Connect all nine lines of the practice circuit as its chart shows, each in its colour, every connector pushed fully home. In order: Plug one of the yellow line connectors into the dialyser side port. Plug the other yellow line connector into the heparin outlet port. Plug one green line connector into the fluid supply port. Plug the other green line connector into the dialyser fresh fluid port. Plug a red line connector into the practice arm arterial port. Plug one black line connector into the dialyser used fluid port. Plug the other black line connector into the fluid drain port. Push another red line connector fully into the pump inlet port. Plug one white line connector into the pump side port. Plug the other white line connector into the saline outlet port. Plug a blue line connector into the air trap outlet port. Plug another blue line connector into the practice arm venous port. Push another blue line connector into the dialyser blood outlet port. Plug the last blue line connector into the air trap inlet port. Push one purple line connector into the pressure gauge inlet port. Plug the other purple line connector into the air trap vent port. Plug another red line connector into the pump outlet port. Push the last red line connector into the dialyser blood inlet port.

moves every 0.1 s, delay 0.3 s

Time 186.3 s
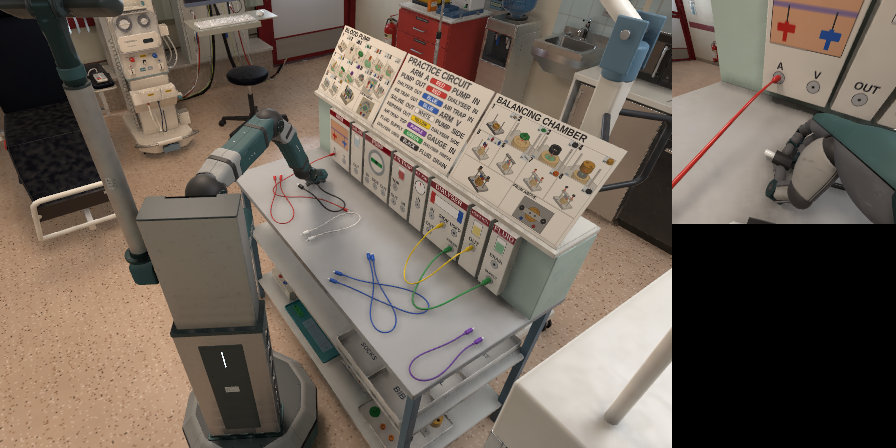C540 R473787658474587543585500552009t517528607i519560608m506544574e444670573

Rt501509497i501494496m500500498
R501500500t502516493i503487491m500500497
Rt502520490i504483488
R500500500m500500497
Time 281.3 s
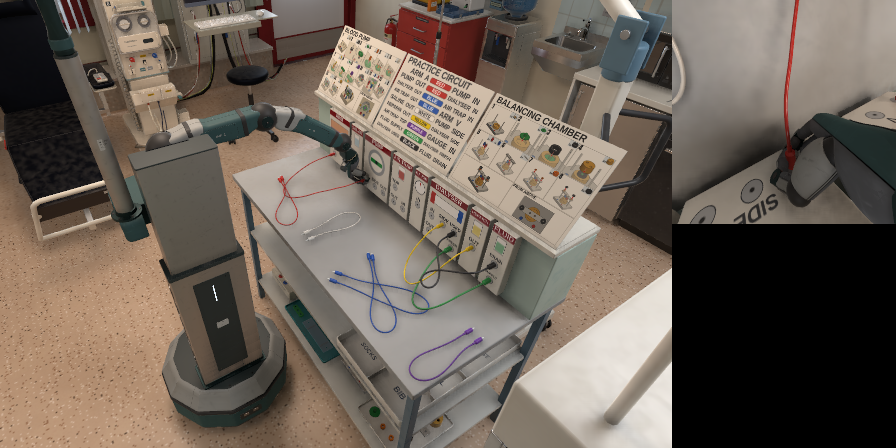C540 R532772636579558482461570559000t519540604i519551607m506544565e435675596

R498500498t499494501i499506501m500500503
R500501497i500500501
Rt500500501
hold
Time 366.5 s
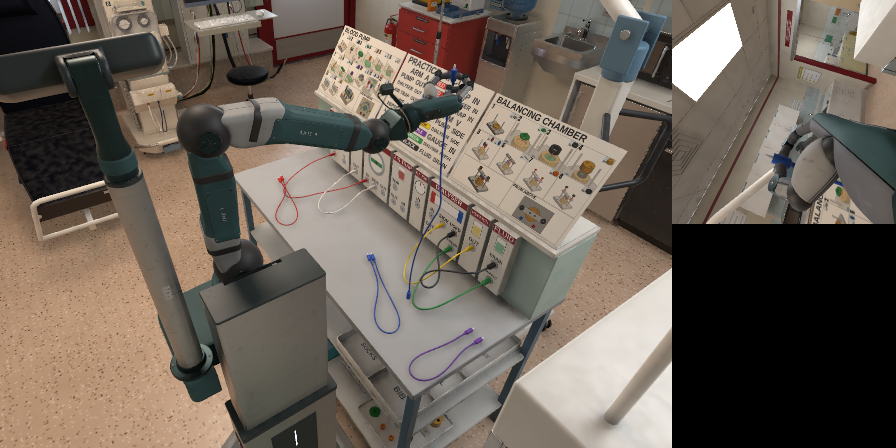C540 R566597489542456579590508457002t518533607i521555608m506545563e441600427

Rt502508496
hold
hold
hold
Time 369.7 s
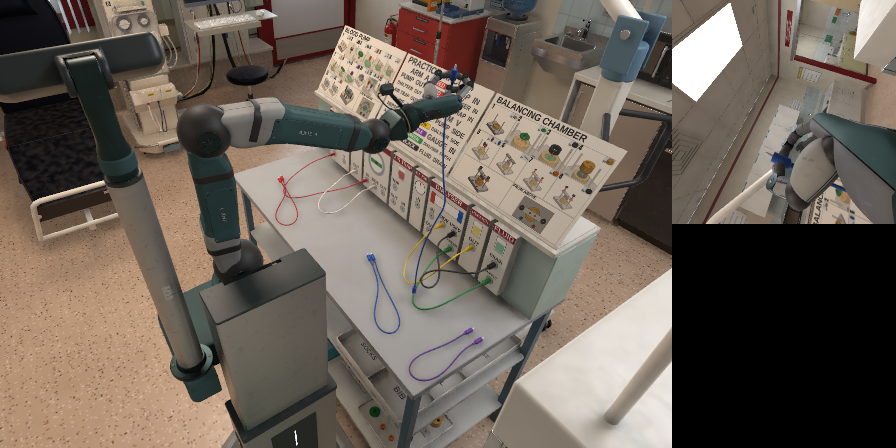C540 R566597489542456579590508457002t520533607i521555608m506545563e441600427

R491500510499498500500
R487498515498496500500
R483496520498495500500
R479497526498493500500
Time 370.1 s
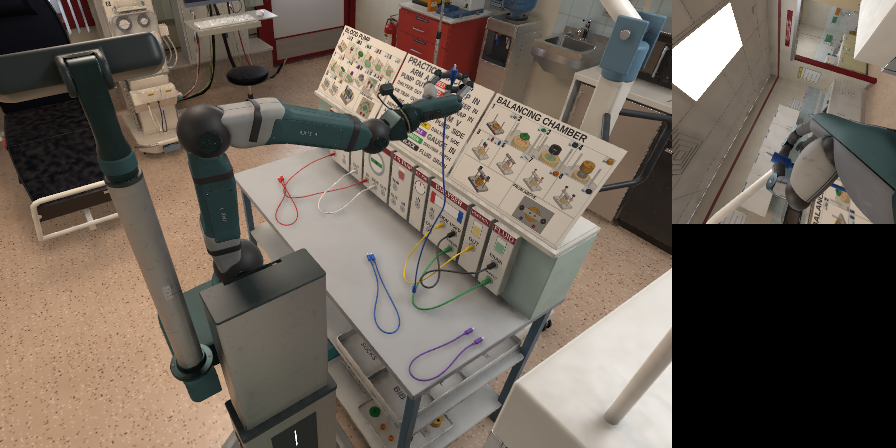C540 R565597490541456580590508458002t520533607i521555608m506545563e440600427

R476498533498492500500
R473498540497490500500t501509495i500489493
R471498544497489500500t501511494i500487492
R471498545497489500500t501513493i502486491
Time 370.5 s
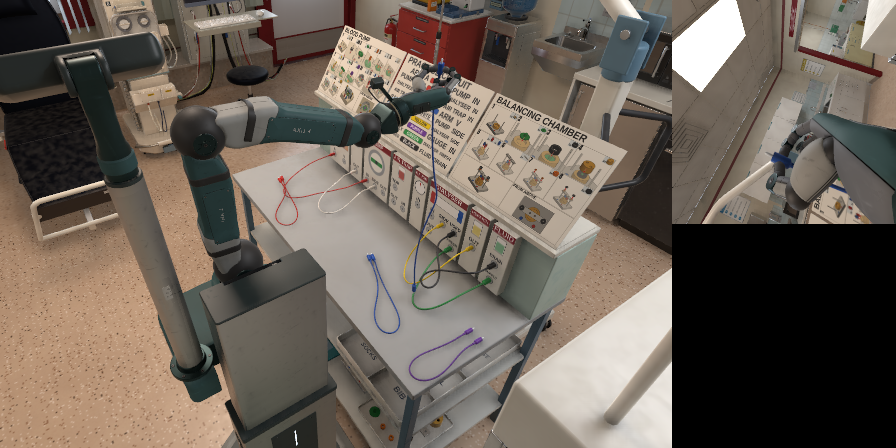C540 R556596501533458585594506467002t520533607i521555608m506545563e438601425

R473497545498489500500t500515492i503485491
R474497546499489500500t500517490i504484489
R474498547499489500500t500518489i504482487
R475499547499490499500
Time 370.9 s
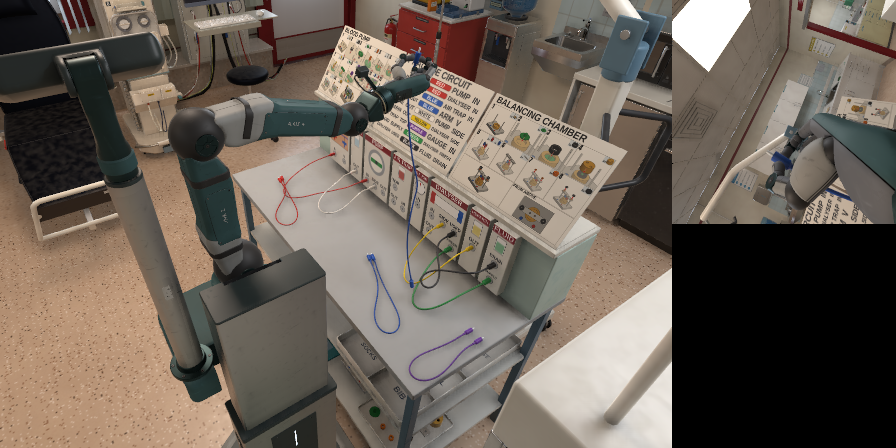C540 R546595517522461590598506479002t521533607i519555607m506545563e439601425

R477500546499490499500
R477500548500490500500
R477499549500490500500
R478498546500491500500
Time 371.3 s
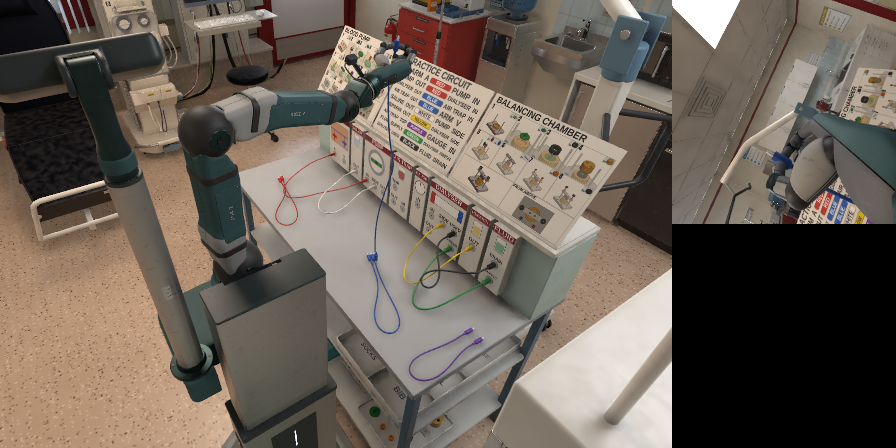C540 R535594536508462592600505494002t521534606i519555607m506545563e444600429

R480497542500492500500
R483498534500494500500
R486500527500495500500
R489500521500496500500
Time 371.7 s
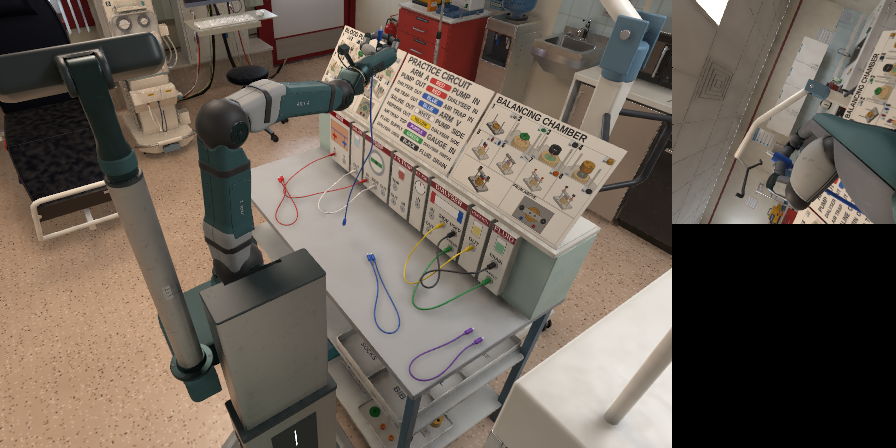C540 R526594555496462592600505507002t521534606i519555607m506545563e449601437

R492500516t499514493i503485490
R495500508t499510495i503488493m500500499
R498500503500499500500t499507497i502490495
R499499500500500500500t499507496
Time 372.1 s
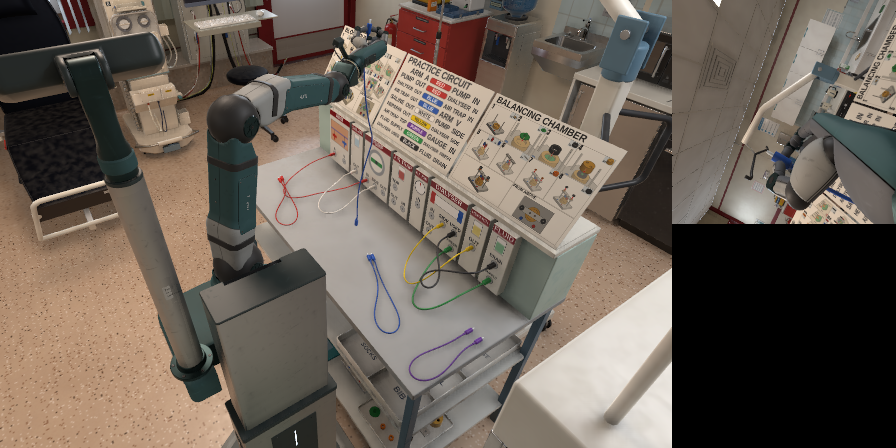C540 R520593566489462592599505514002t521534606i519555607m506545563e452602442

Ri502490494
R500500500
hold
hold
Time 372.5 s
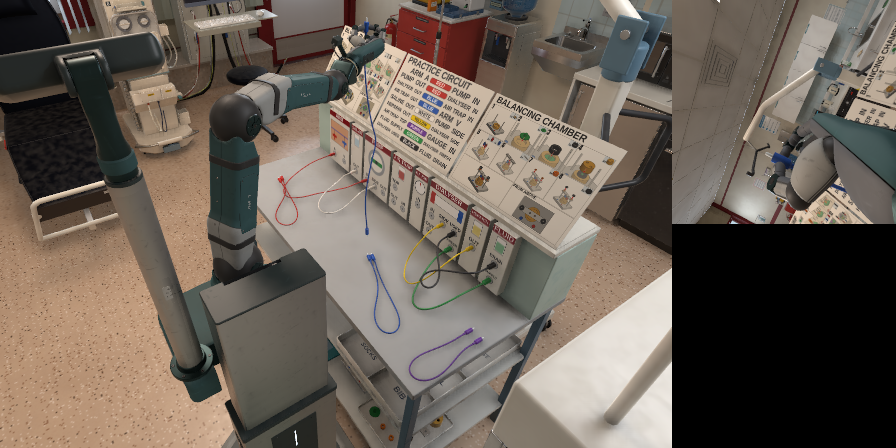C540 R520593567489462592599505514002t518533607i522555608m506545562e452602442

R500500499
hold
hold
R500500500
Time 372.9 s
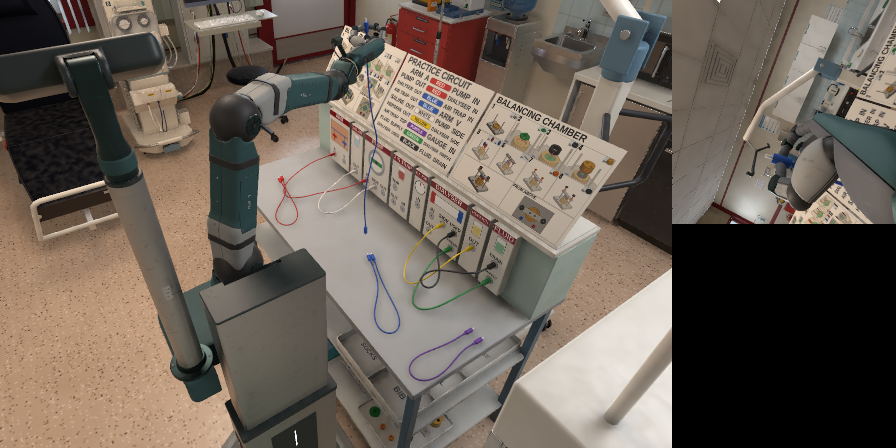C540 R520593567489462592599505514002t518533607i522555608m506545562e452602442

hold
hold
hold
hold
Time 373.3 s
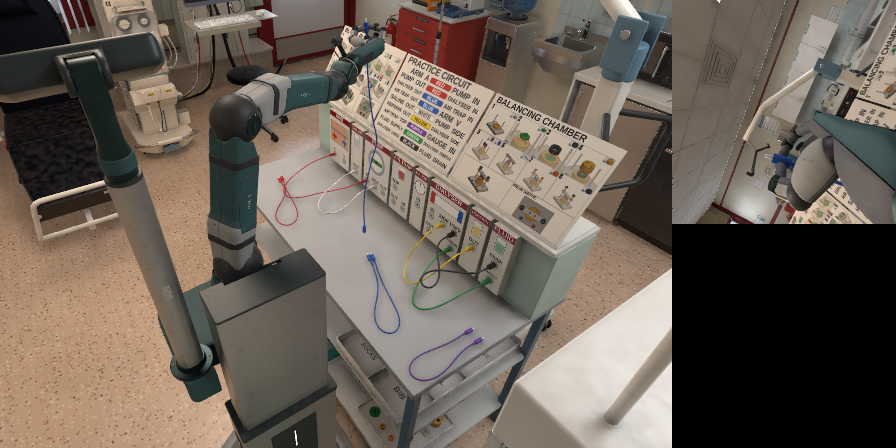C540 R520593567489462592599505514002t518533607i522555608m506545562e452602442

hold
hold
B505500500
Rt502507496i499489493m500500501 B513500500
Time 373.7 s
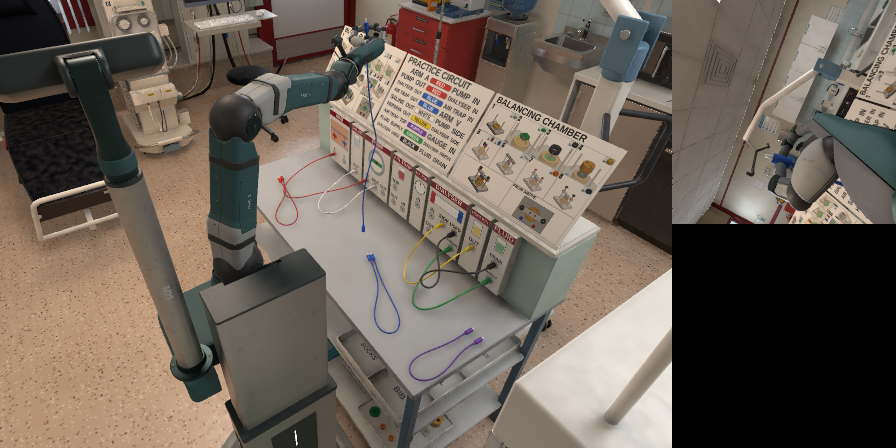C540 R520594567489462592599505514002t518533607i522555608m506545562e452602442

B523500499
B533500499
B542500498
B549500498
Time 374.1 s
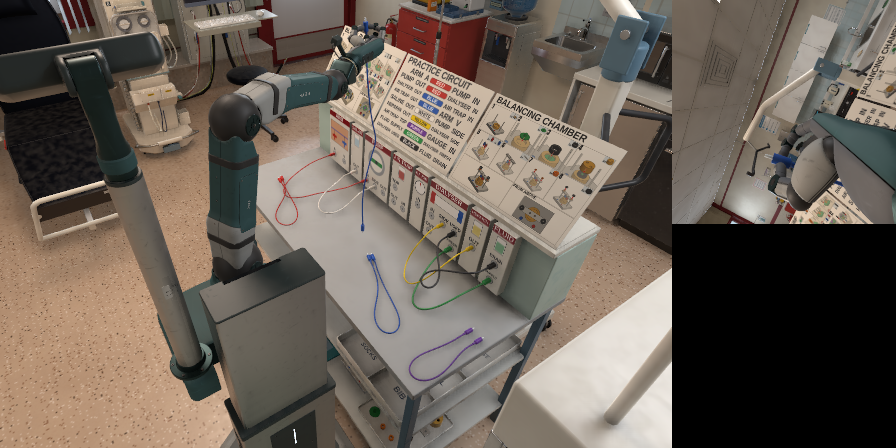C540 R518593569489462592599505514002t519533607i523555608m506545562e449602446

B556500498
B561500498
B566500498
B569500497
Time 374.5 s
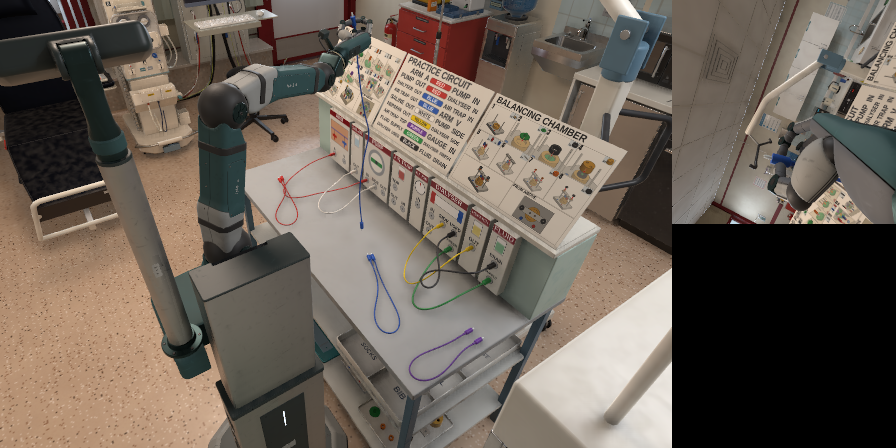C540 R508593585489462592599505514002t519533607i524554608m506545563e438602463

B571500497
Rt503508496i497489492 B570500497
B569500498
B566500498
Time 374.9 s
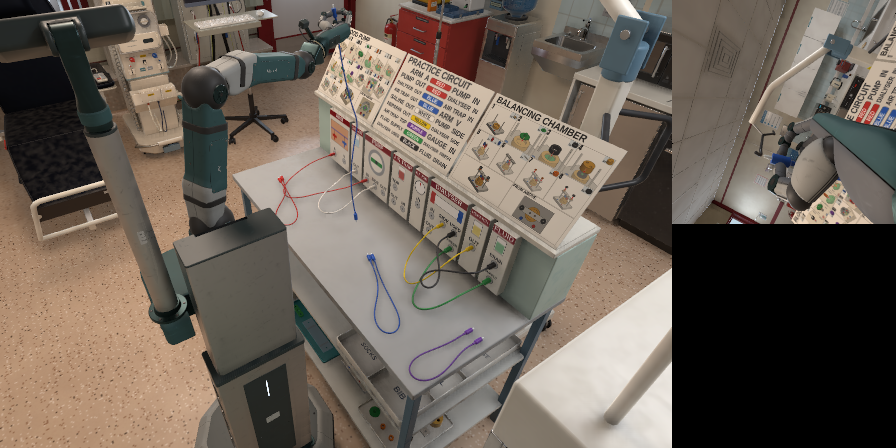C540 R492594612490462592599505513002t519533607i524554608m506545563e422602487

Ri500490494 B562500498
B557500498
B550500498
B542500498
